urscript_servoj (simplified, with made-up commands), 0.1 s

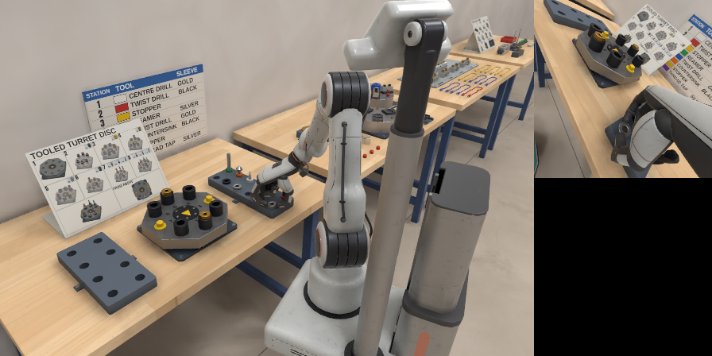R joints 59 11 124 38 54 -126, 400 -308 31, -1 0 -100, 97 26 -1, 13, tips 25 42 154, 25 91 155, 9 62 96, -14 58 86, -30 57 78. Torso joints 449. Base. Camera -131 803 855, 39 -78 -50, -89 -45 1
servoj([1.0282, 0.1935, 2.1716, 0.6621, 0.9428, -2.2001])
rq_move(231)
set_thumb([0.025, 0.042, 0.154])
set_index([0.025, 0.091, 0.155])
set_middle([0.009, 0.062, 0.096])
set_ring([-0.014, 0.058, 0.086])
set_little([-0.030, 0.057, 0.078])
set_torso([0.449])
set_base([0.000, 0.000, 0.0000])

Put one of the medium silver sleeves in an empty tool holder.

servoj([1.0274, 0.1637, 2.1630, 0.6254, 0.9711, -2.1660])
rq_move(255)
set_thumb([0.027, 0.067, 0.142])
set_index([0.029, 0.069, 0.144])
set_middle([0.009, 0.062, 0.092])
set_ring([-0.014, 0.059, 0.082])
set_little([-0.030, 0.058, 0.075])
